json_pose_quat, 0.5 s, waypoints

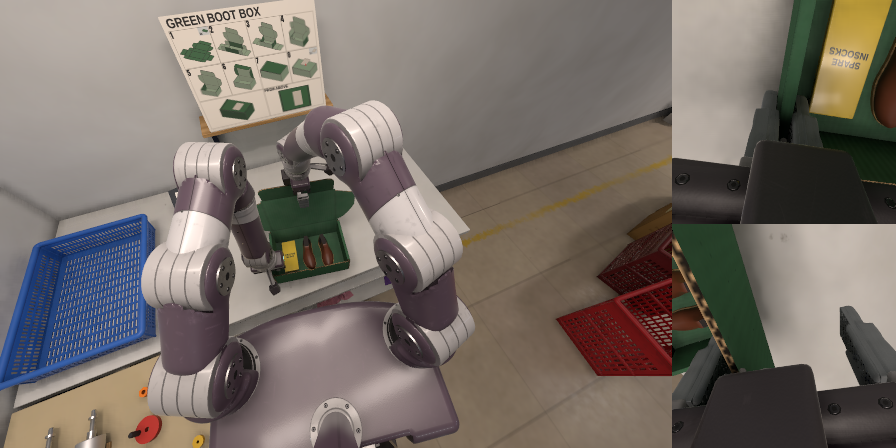R 531 -7 244, 28 1 -96, 96 2 28, 94. L 369 128 60, 25 0 -97, 2 -100 0, 13. Base. Head -11 57. Camera 12 -13 835, 53 -11 -84, -20 -98 0
{"right": {"position": [0.531, -0.007, 0.244], "rotation": [0.097, 0.694, 0.706, 0.101], "gripper": 0.094}, "left": {"position": [0.369, 0.128, 0.060], "rotation": [0.000, 0.992, 0.008, 0.124], "gripper": 0.013}, "base": [0.000, 0.000, 0.000], "head": [-0.199, 0.999]}

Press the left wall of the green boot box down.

{"right": {"position": [0.545, -0.006, 0.237], "rotation": [0.083, 0.695, 0.709, 0.087]}, "left": {"position": [0.370, 0.128, 0.060], "rotation": [0.000, 0.992, 0.006, 0.124], "gripper": 0.000}}
